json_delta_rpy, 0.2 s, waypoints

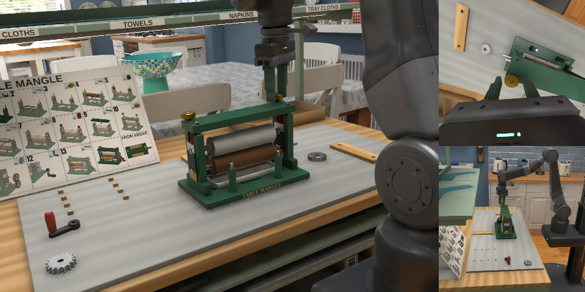R 531 -89 982, 0 0 -100, -42 91 0, 45. Base. Camera -240 480 1184, 84 -44 -32, -49 -87 -7

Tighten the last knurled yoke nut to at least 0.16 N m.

{"arm": {"position": {"x": -0.3, "y": -0.8, "z": -0.2}, "rotation": {"roll": 0.0, "pitch": -0.1, "yaw": -0.3}, "grip": 0.35}, "base": {"forward": 0.2, "left": -0.7, "turn_left": 0.0}}
